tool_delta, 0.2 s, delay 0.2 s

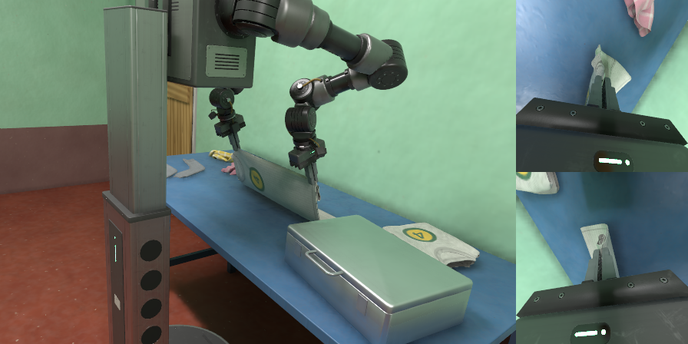R 199 363 1159, 31 93 23, -75 38 -54, 4. L -59 363 1516, 31 93 22, 75 -38 54, 4. Base. Camera 541, 2 29 96, 100 -8 0

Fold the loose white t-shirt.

R501548522496501500501 L500453522503500500501 B500500500
